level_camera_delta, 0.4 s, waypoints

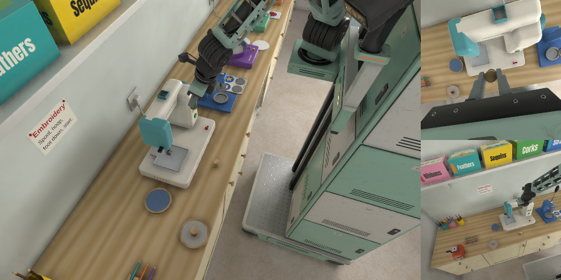R -59 633 645, -32 94 11, 34 0 94, 25. Camera 966, 0 80 60, 100 0 0

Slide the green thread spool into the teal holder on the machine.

R425485576500500500498
